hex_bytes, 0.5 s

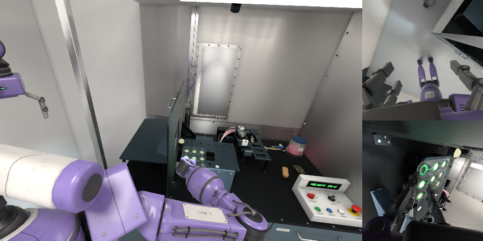R 84 712 741, 17 64 75, 14 -77 63, 26. L -550 307 503, 0 100 0, 78 0 63, 128. Camera 891, 2 48 88, 100 -5 0

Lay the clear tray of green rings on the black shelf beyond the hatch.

7F172C7F655B802805BFE800800800800800800000
